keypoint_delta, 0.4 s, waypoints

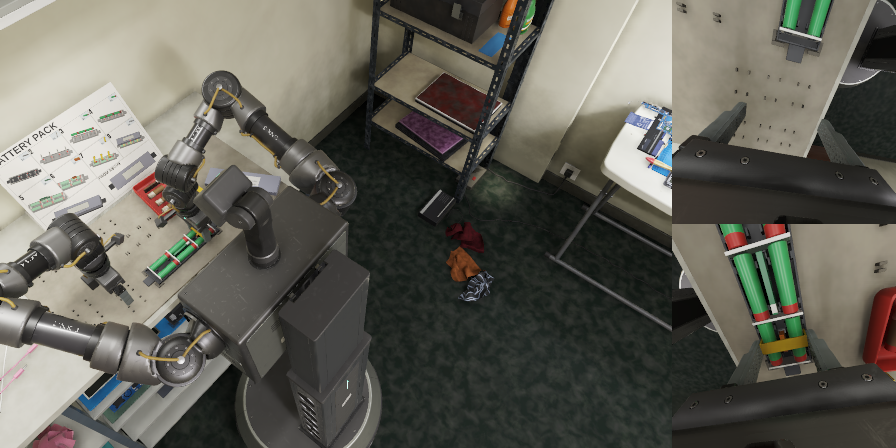R -416 1280 804, 1 100 0, -77 0 64, 59. L -593 1217 587, 0 100 0, 77 0 -63, 100. Base. Camera 2172, 0 84 54, 100 0 0

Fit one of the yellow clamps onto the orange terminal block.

R500497500492501506507500494 L500500500500499500500499500 B500500500
